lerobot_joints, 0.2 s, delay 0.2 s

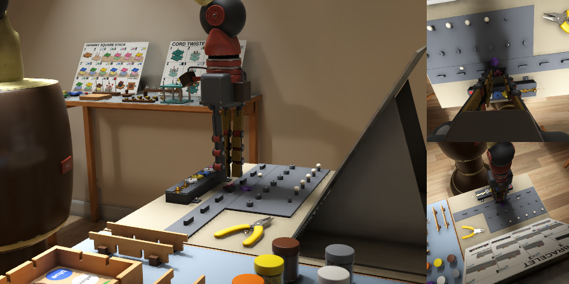R joints 16 24 38 86 0 31 9, 573 -153 44, 0 -1 -100, -41 -91 0, 28. Torso joints 255. Camera 636 -1063 287, -9 97 -21, 100 9 -2
{"j1.pos": 15.8, "j2.pos": 24.1, "j3.pos": 38.4, "j4.pos": 86.4, "j5.pos": -0.5, "j6.pos": 30.6, "j7.pos": 8.9, "grip.pos": 21, "t1.pos": 255.0}

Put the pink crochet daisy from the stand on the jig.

{"j1.pos": 15.8, "j2.pos": 24.5, "j3.pos": 38.7, "j4.pos": 86.4, "j5.pos": -0.4, "j6.pos": 30.0, "j7.pos": 9.0, "grip.pos": 21, "t1.pos": 255.0}
